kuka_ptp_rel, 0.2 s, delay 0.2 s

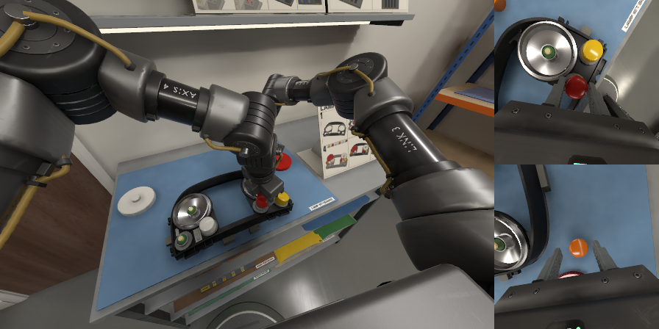R joints 108 16 -131 63 -47 46 -131, 660 -175 72, -6 34 -94, 98 17 0, 57. L joints 120 -16 -107 99 -54 13 -36, 409 -145 107, 12 -19 -98, -91 -42 -3, 41. Torso joints 668. Base. Head -14 43. Camera 131 -20 519, 71 -18 -68, -25 -97 0

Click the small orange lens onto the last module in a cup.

R: PTP_REL {A1 -1.62, A2 -0.02, A3 -0.14, A4 -0.51, A5 0.92, A6 -0.87, A7 -0.18}
L: PTP_REL {A1 -0.94, A2 -0.12, A3 -0.66, A4 0.24, A5 0.25, A6 -1.03, A7 -0.02}
L: GRIP(31.0)
